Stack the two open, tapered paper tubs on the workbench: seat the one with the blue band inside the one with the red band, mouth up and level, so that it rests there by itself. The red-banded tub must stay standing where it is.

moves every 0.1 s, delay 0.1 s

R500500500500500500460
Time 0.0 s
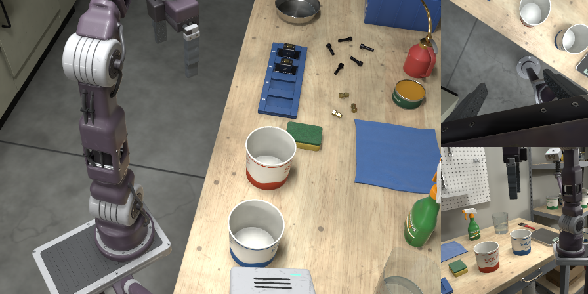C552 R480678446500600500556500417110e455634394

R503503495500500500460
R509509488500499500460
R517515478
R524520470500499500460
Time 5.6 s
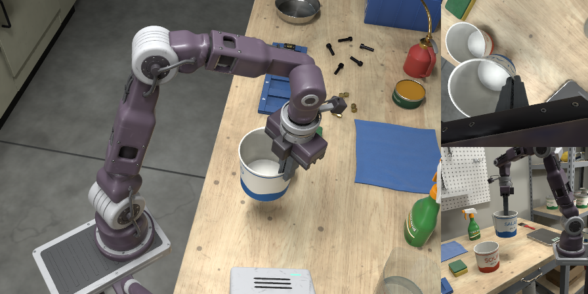C552 R537716406499600509566508425002e477639402

R511501552
R511505549503499499500e510510523
R509510541
R506513532502500500500
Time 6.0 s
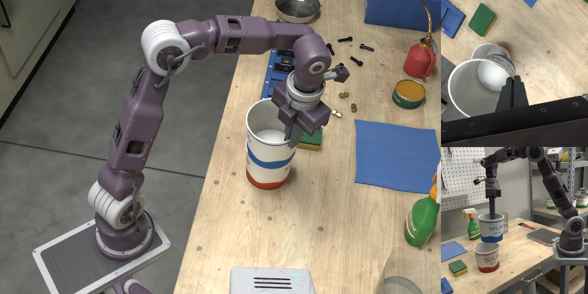C552 R541717426499599512566509426002e480642411

R503513521
R502510512
R501506505
hold
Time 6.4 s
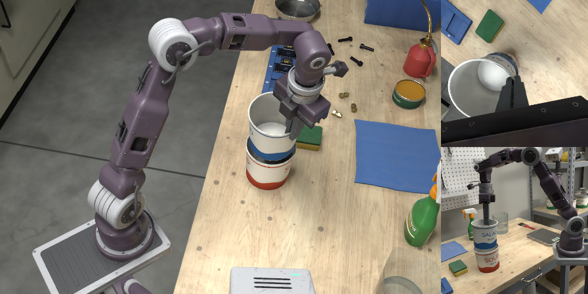C552 R543721434499599513566510426002e483645416

hold
hold
R499501500
R499503499
R498504499
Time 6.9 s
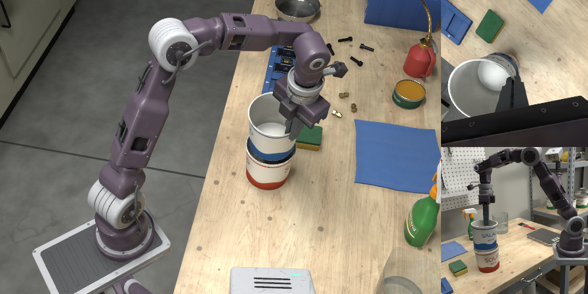C552 R542722434499599513566510426002e483645416

R499504498
R499503498
R499503498499500500500
R499503500498500500500
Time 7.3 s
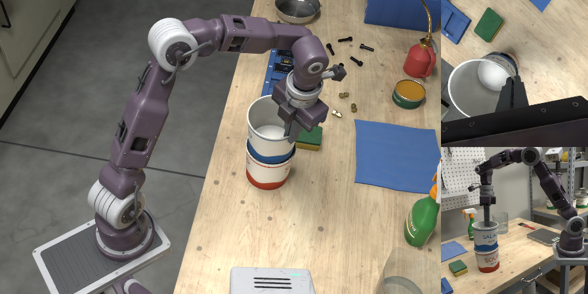C552 R542724433499599513566510426002e482645416

R501503502496500501500
R501503503495500501500
R501503504495500501500
R501503504495500501500
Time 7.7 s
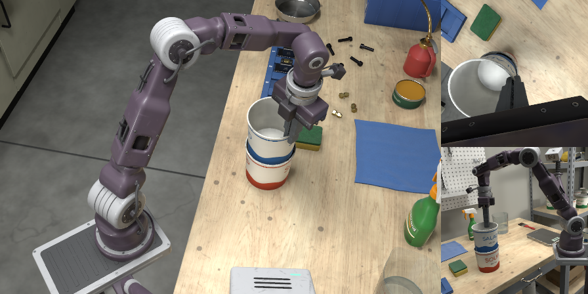C552 R542725434499600508566507425002e483646418

R500504503
R500504502
R500505501500500500500
R500505501
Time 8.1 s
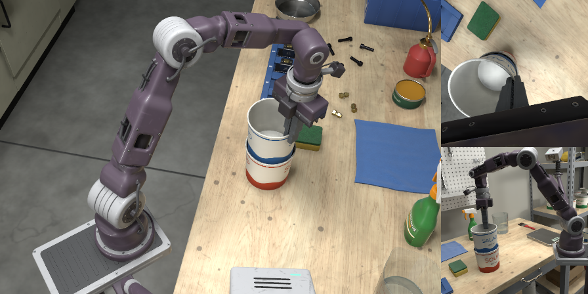C552 R542726435498600504566504425002e484648421

R499503501499500500500
hold
hold
R500502500500500500515
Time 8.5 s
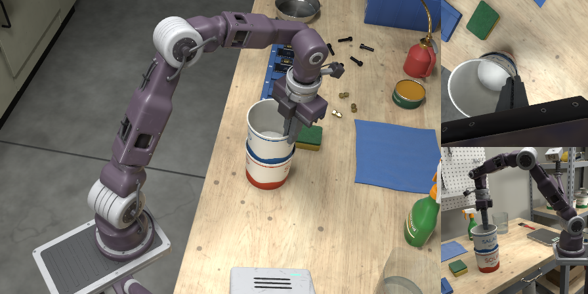C552 R542727435498600503566504425002e484648422

R500501500500500500506
R500500500500500500508
hold
hold
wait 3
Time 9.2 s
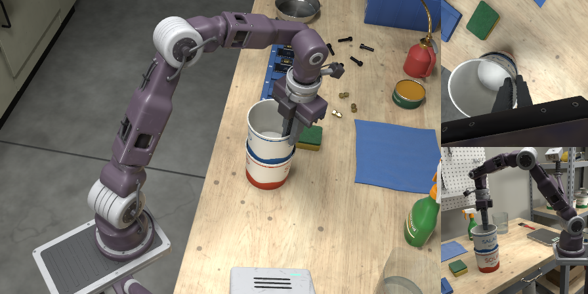C552 R542727435498600503566504425010e484648422

R500499500
R500494500
R500487500500500500530
R500478499
R500471498500500500529
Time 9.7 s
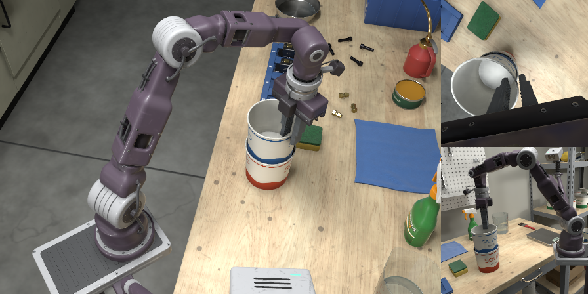C552 R542725435498600503566504425031e484648421

R494468495
R488468491
R483472489
R483477489
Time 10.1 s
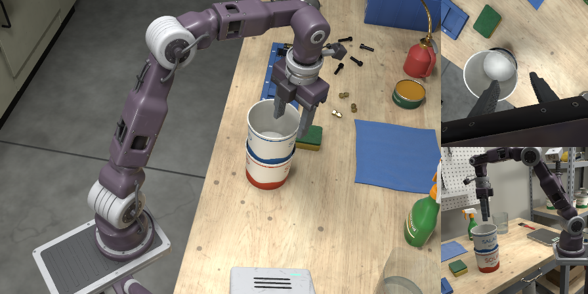C552 R540712433498600503566504425060e481645417

R488487493
hold
hold
hold
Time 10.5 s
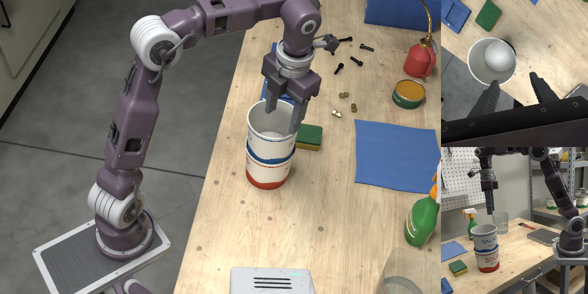C552 R535706430498600503566504425060e476641413

hold
hold
hold
hold
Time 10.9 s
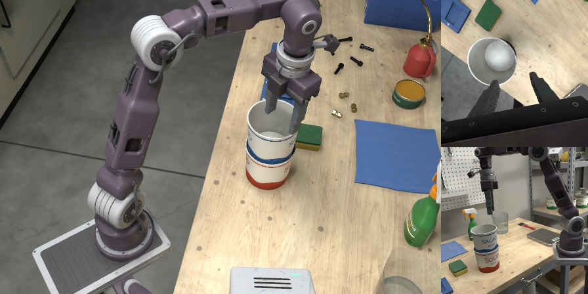C552 R535706430498600503566504425060e476642413

hold
hold
hold
hold
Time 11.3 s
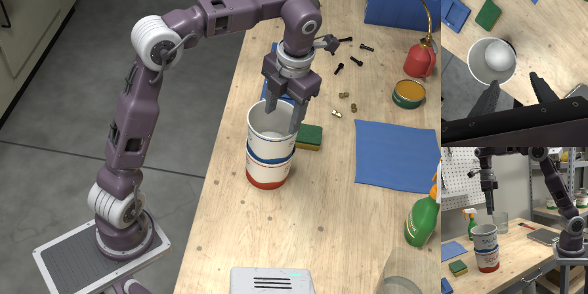C552 R535706430498600503566504425060e476642413

done
